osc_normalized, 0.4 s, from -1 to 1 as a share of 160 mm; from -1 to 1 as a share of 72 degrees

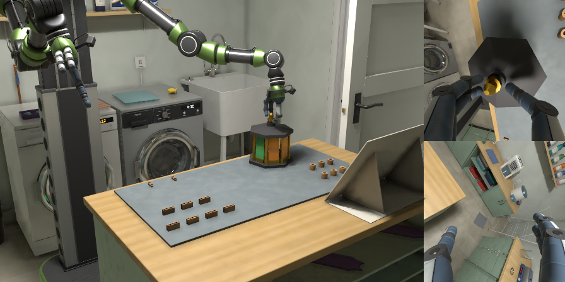R 846 -223 1348, 80 -4 -59, 53 -41 74, 126, tips 0 -75 146, 12 74 147, -12 74 147. L 557 642 1058, -32 8 -94, 91 -24 -33, 38, tips 0 28 146, 12 -27 147, -12 -27 147. Base. Camera 1947 -536 1573, -80 51 -32, 54 84 -2

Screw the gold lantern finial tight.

[0.000, 0.000, 0.000, 0.000, 0.000, 0.000, -1.00, 0.000, 0.000, 0.000, 0.000, 0.000, 0.000, 0.000, 0.000, 0.000, 0.000, 0.022, -0.002, -0.005, -0.004, 0.349, 0.40, 0.000, 0.000, 0.000, 0.000, 0.000, 0.000, 0.000, 0.000, 0.000, 0.000, 0.000, 0.000]
